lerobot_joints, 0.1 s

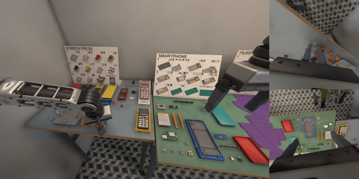R joints 104 73 -69 129 -64 113 -118, 289 -277 250, 0 0 -100, 0 100 0, 110. L joints 98 41 -115 123 70 -73 102, 394 152 29, 23 6 -97, -27 96 0, 19. Torso joints 402. Base. Camera 127 -3 440, 80 -3 -60, -3 -100 0
{"right_j1.pos": 103.9, "right_j2.pos": 72.7, "right_j3.pos": -69.4, "right_j4.pos": 128.9, "right_j5.pos": -63.9, "right_j6.pos": 112.8, "right_j7.pos": -117.7, "right_grip.pos": 100, "left_j1.pos": 97.7, "left_j2.pos": 41.0, "left_j3.pos": -114.5, "left_j4.pos": 122.7, "left_j5.pos": 69.9, "left_j6.pos": -72.7, "left_j7.pos": 101.6, "left_grip.pos": 18, "t1.pos": 402.4, "forward.pos": 0.0, "left.pos": 0.0, "turn_left.pos": 0.0}

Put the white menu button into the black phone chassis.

{"right_j1.pos": 103.9, "right_j2.pos": 72.7, "right_j3.pos": -69.4, "right_j4.pos": 128.9, "right_j5.pos": -63.9, "right_j6.pos": 112.8, "right_j7.pos": -117.7, "right_grip.pos": 100, "left_j1.pos": 96.9, "left_j2.pos": 40.9, "left_j3.pos": -114.9, "left_j4.pos": 122.6, "left_j5.pos": 68.8, "left_j6.pos": -72.3, "left_j7.pos": 102.1, "left_grip.pos": 17, "t1.pos": 402.4, "forward.pos": 0.0, "left.pos": 0.0, "turn_left.pos": 0.0}
